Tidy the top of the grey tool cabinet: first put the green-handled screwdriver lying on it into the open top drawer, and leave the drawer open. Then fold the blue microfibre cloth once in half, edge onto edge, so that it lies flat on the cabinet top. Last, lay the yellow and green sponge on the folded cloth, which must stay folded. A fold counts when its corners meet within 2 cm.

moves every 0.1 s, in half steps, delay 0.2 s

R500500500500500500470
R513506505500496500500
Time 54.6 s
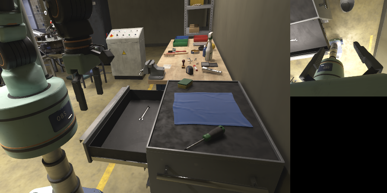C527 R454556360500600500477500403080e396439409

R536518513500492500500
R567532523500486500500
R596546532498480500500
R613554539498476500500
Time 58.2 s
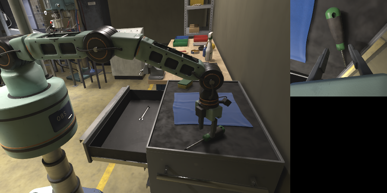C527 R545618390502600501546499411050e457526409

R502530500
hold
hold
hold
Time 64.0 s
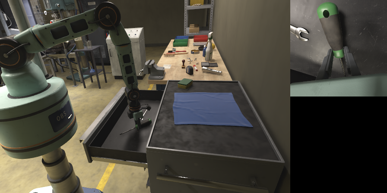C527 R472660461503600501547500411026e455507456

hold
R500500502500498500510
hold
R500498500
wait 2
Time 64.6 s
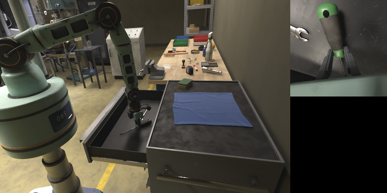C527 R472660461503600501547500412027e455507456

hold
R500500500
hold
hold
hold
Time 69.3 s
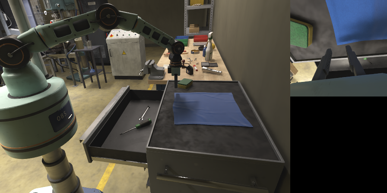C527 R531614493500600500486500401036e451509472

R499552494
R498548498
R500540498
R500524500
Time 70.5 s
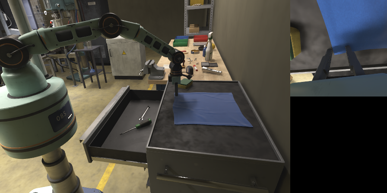C527 R532626491501600500485500401034e453518471

R499502504
R498484498
R501464492
R505448485
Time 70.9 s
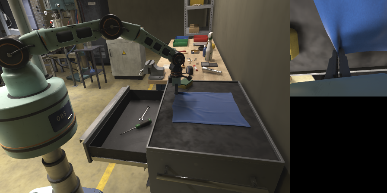C527 R532627491501600500486500401004e453520470

R508440477
R508456481
R507474487
hold
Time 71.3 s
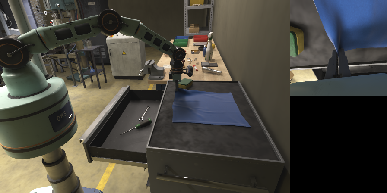C527 R533620489500600500486501401004e453514469

hold
hold
hold
R511476494502502500500
R523452486504502499500
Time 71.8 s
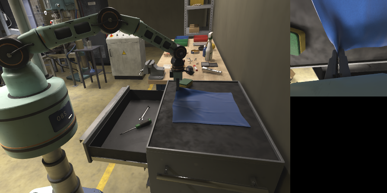C527 R533618488500600500486500401004e453512468

R538426472506502499500
R544412459511502498500
R545410443511502498500
R543416431513502498500
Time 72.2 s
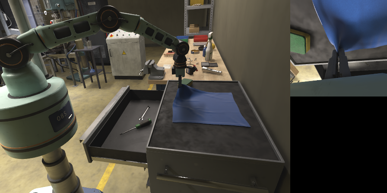C527 R537611486501600503485503401004e453511466

R538428416511502498500
R532438404511504498500
R524456395511504498500
R517472387513504498500
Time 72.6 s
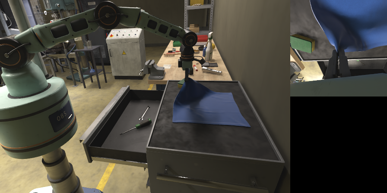C527 R544598475502600509484509402004e455507457

R510492384513502498500
R501512384513502498500
R490528388513502498500
R479540394513502498500
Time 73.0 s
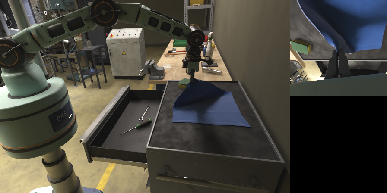C527 R547594457503599515482515403004e456503445

R464548400513504498500
R450552407511504498500
R434552418511504498500e483460438
R421548432511502498500e478454441
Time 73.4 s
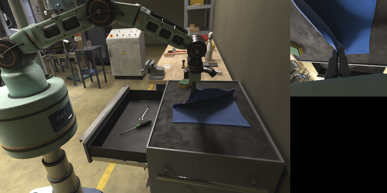C527 R543600440504598521481522404004e456501433

R412538449511502498500e475448447
R411530465511502498500
R418520481509502498500
R432512491506502499500
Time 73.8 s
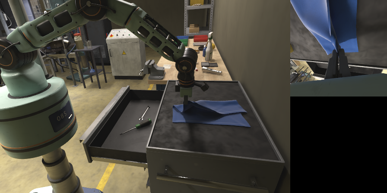C527 R532608429506596526480527406004e453495423

R454506497
R478504500504500501500
R492500499
hold
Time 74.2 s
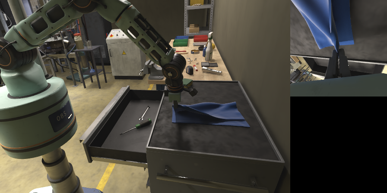C527 R521610428507595529479530407004e449488418

R498498498
hold
hold
hold
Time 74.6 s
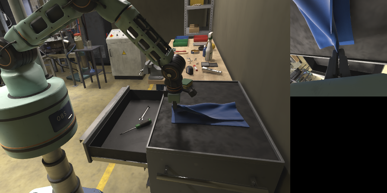C527 R521610428507595530480531407004e449488417

hold
R497516495
R494532491
R490550488
R488556488
R489556492
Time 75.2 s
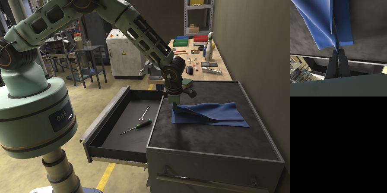C527 R521612427507595530480531407004e449489416

R491548494
R494534497
hold
hold
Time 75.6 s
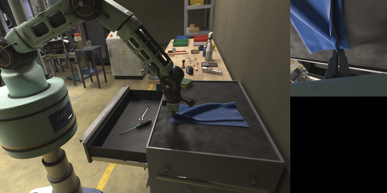C527 R519621426506595530480531407004e451494414

R498500500
hold
hold
R498498500500500500516
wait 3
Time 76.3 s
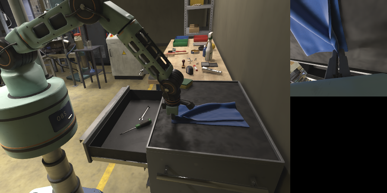C527 R519623425507595530480531407004e452496414

hold
hold
R499488494
R499468484
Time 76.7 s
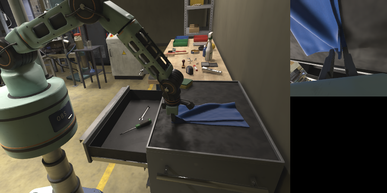C527 R519623425507595530480531407020e452495414

R517446475495502495500
R546430474490502486500
R581422481484504477500
R606422489479504472500
